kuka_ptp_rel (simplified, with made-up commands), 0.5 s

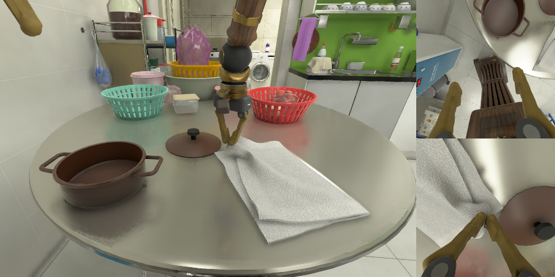R joints 120 18 -13 86 6 -32 -130, 486 -422 786, 0 0 -100, 97 24 0, 3. L joints 149 -9 38 89 -15 -61 44, 430 -13 1037, 0 0 -100, 0 -100 0, 100. Torso joints 344. Camera 158 -60 1019, 68 -59 -43, -65 -76 1

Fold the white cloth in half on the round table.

R: PTP_REL {A1 2.74, A2 -0.55, A3 -1.13, A4 -1.01, A5 -0.06, A6 -3.81, A7 -3.05}
R: GRIP(0.0)
L: PTP_REL {A1 -0.02, A2 0.02, A3 -0.01, A4 -0.09, A5 0.01, A6 -0.09, A7 -0.04}
